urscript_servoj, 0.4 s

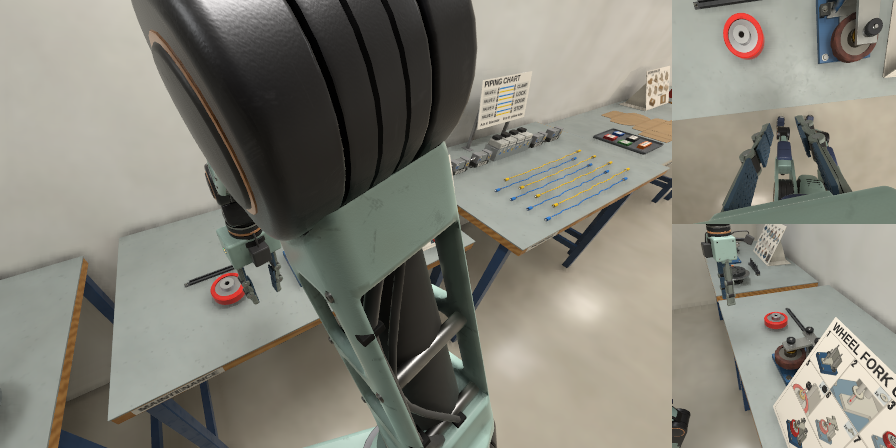R joints -57 17 -34 116 12 51 172, 394 187 205, 0 0 -100, 41 -91 0, 41. Torso joints 451. Base. Camera 2 116 715, 73 -17 -66, -23 -97 0
servoj([-0.9926, 0.2916, -0.5935, 2.0284, 0.2063, 0.8822, 3.0094])
rq_move(178)
set_torso([0.451])
set_base([0.000, 0.000, 0.0000])

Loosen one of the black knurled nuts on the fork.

servoj([-0.9892, 0.2935, -0.5931, 2.0267, 0.2092, 0.8834, 3.0051])
set_base([0.057, -0.065, 0.0698])
